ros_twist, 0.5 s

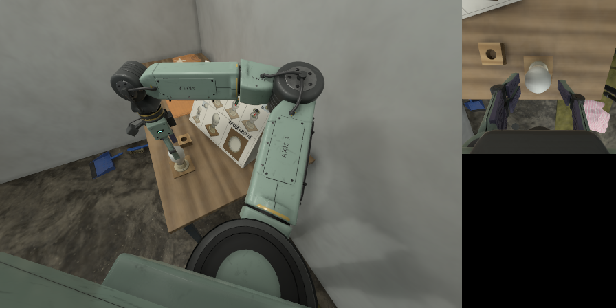R 536 303 124, 6 -6 -100, -77 -64 0, 70. Base. Camera 230 18 542, 61 14 -78, 23 -97 0

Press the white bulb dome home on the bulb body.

twist: {linear: {x: -0.057, y: -0.043, z: 0.117}, angular: {x: 0.00, y: 0.01, z: 0.00}}
gripper: {position: 0.085}
cmd_vel: {linear: {x: 0.000, y: 0.000}, angular: {z: 0.000}}
